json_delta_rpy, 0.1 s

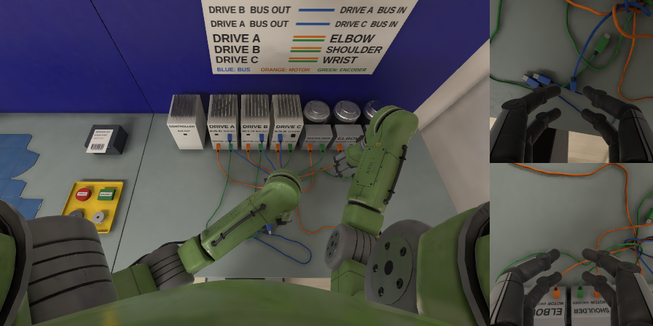R 416 -346 995, 2 0 -100, 1 100 1, 29, tips 19 -23 147, 18 22 146, -18 23 146, -18 -22 146. L 258 -81 951, -2 0 -100, 19 -98 -1, 28, tips 19 22 147, 18 -22 146, -18 -22 147, -18 23 147. Base. Head 0 62. Camera 95 -1 1647, 47 0 -88, 0 -100 0

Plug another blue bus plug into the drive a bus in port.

{"left": {"position": {"x": -0.7, "y": -2.5, "z": -5.7}, "rotation": {"roll": 0.1, "pitch": -0.3, "yaw": -1.3}}}
